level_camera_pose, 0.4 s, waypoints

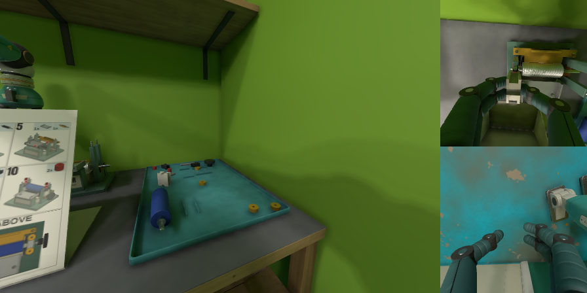R 99 701 -466, 0 100 0, -41 0 91, 33, tips 0 -26 146, 12 24 147, -12 24 147. L -604 57 458, -4 100 -3, 91 5 41, 15, tips 0 16 144, 12 -16 146, -12 -15 146. Base. Head 46 11. Camera 1048, 0 19 98, 100 0 0
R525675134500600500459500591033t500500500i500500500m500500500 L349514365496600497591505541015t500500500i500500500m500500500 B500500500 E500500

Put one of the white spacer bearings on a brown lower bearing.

L349516364496600497591505541000t500474486i500521490m500524488
